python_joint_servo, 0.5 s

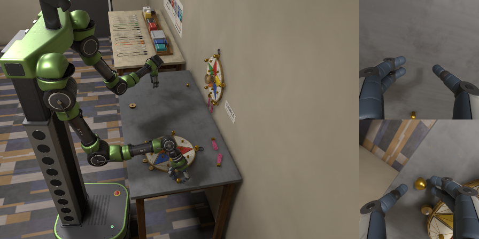R joints -9 9 89 -29 -70 -132, 575 -195 834, 0 -1 -100, -81 58 -1, 41, tips 0 -30 145, 12 28 147, -12 29 147. L joints 45 21 81 -36 -84 -117, 421 653 885, -1 0 -100, -34 94 0, 49, tips 0 33 145, 12 -33 147, -12 -32 146. Torso joints 668. Base. Camera 487 -1216 2110, 6 76 -64, 100 -4 4
right.servo_j([-0.155, 0.158, 1.558, -0.508, -1.219, -2.310])
right.gripper.move(0.041)
right.move_thumb(0.000, -0.030, 0.145)
right.move_index(0.012, 0.028, 0.147)
right.move_middle(-0.012, 0.029, 0.147)
left.servo_j([0.785, 0.373, 1.408, -0.629, -1.462, -2.048])
left.gripper.move(0.049)
left.move_thumb(0.000, 0.033, 0.145)
left.move_index(0.012, -0.033, 0.147)
left.move_middle(-0.012, -0.032, 0.146)
torso.move(0.668)
base.move(0.000, 0.000, 0.000)

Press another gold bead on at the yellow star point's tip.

right.servo_j([-0.153, 0.158, 1.528, -0.513, -1.192, -2.295])
right.move_middle(-0.012, 0.028, 0.147)
left.move_thumb(0.000, 0.034, 0.145)
